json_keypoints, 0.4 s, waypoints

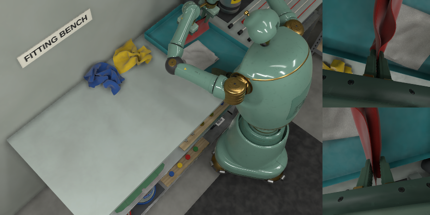R 607 -118 901, 14 4 -99, 99 -2 14, 16. L 613 47 900, 14 -4 -99, -99 2 -14, 3. Base. Camera -142 1080 2330, 33 -37 -87, -74 -67 1
{"right": {"points": [590.5, -122.1, 1019.4, 589.7, -117.4, 898.2, 625.3, -118.3, 903.3]}, "left": {"points": [596.3, 51.4, 1018.5, 600.9, 47.2, 898.1, 624.1, 46.6, 901.3]}, "base": [0.0, 0.0, 0.000]}

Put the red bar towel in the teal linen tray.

{"right": {"points": [668.6, -122.7, 950.5, 666.0, -118.6, 829.4, 699.1, -119.5, 833.3]}, "left": {"points": [671.7, 46.9, 946.6, 673.0, 42.3, 826.0, 698.0, 41.7, 828.9]}, "base": [-0.2, 0.6, -0.001]}
